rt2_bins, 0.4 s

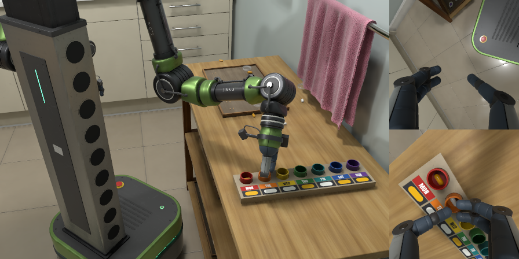R 22 -667 799, 0 0 -100, 95 30 0, 6, tips 0 -13 129, 12 12 131, -12 10 130. L 188 236 688, 34 5 -94, -93 -14 -34, 49, tips 0 34 146, 12 -33 147, -12 -33 147. Base. Camera -733 -982 1482, 67 49 -55, 58 -81 -3

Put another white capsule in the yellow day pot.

0 128 128 136 128 128 128 217 128 123 129 128 133 128 128 132 129 128 128 128 128 128 128 155 128 128 128 128 128 128 128 128 128 128 128 128
